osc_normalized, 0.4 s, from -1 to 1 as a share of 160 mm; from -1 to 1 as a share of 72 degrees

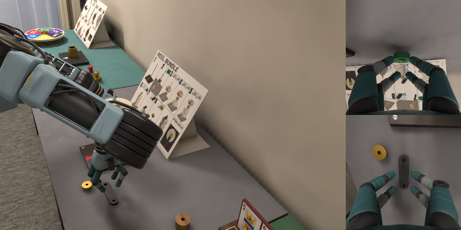R 291 -198 55, 0 0 -100, 97 -23 0, 32, tips 19 -24 131, 19 24 131, -19 24 131, -19 -24 131. L 571 126 43, 59 -33 -73, 49 87 0, 29, tips 18 20 131, 19 -26 132, -19 -13 130, -19 13 130. Base. Camera -70 -842 768, 59 61 -53, 74 -67 5

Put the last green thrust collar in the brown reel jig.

[0.000, 0.000, 0.000, 0.000, 0.000, 0.000, 0.43, 0.000, 0.000, 0.000, 0.000, 0.000, 0.000, 0.000, 0.000, 0.000, 0.000, 0.000, 0.000, -0.079, -0.060, 0.379, 0.001, 0.000, -0.024, 0.75, 0.000, 0.000, 0.000, 0.000, 0.000, 0.000, 0.000, 0.007, -0.002, 0.000, -0.007, -0.002, 0.000, 0.000, 0.000]
